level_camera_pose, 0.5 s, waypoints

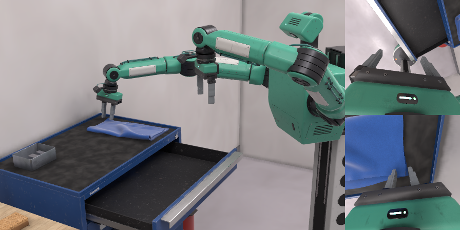R -320 707 2036, -16 99 -1, -90 -14 42, 33. L 105 477 1569, 0 100 0, -25 0 97, 110. Camera 1702, -1 33 94, 100 3 0
R420677759484599499410486542033 L526619642500600500475500597110

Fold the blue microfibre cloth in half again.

R426665758486599499404487525036
